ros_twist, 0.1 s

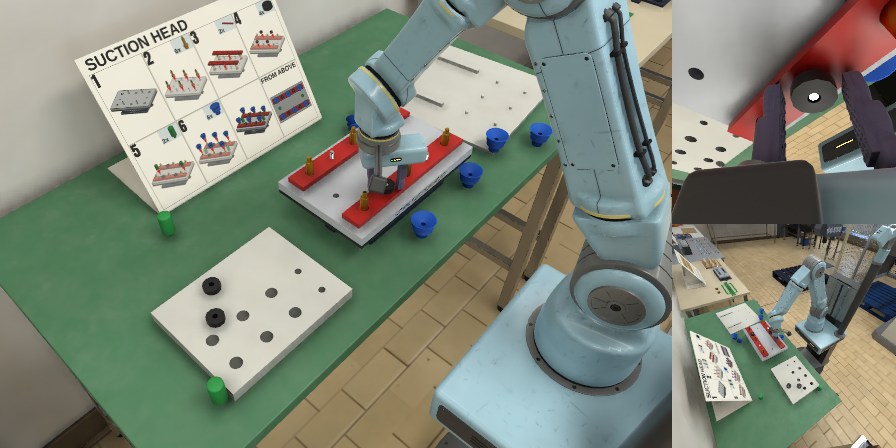R 458 16 106, 0 0 -100, -62 -79 0, 38. Base. Camera 31 583 769, 46 -50 -73, -74 -67 0

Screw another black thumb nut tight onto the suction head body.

twist: {linear: {x: -0.035, y: 0.014, z: 0.005}, angular: {x: 0.00, y: 0.00, z: 2.06}}
gripper: {position: 0.038}
cmd_vel: {linear: {x: 0.000, y: 0.000}, angular: {z: 0.00}}
